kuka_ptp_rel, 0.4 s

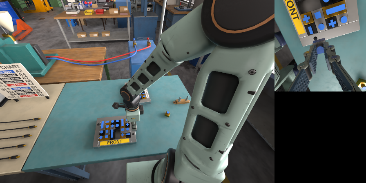R joints 24 15 54 141 -24 33 -40, 294 124 121, -1 -1 -100, 100 0 -1, 17. Torso joints 415. Base. Camera 0 129 702, 69 -6 -72, -8 -100 0

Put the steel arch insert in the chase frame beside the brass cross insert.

PTP_REL {A1 -19.84, A2 5.47, A3 -4.01, A4 -5.40, A5 -5.96, A6 2.23, A7 17.99}
GRIP(7.5)
